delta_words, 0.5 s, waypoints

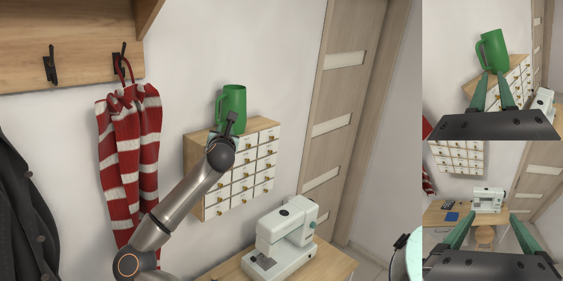R 658 530 566, -42 43 80, 88 -4 48, 80. L 48 314 810, 10 8 99, 98 17 -11, 21. Camera 1846, 1 40 92, 100 -2 0

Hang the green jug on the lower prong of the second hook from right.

R right 0 L left 17 up 16 away 36 tipaway 15 ccw 8 tipright 10
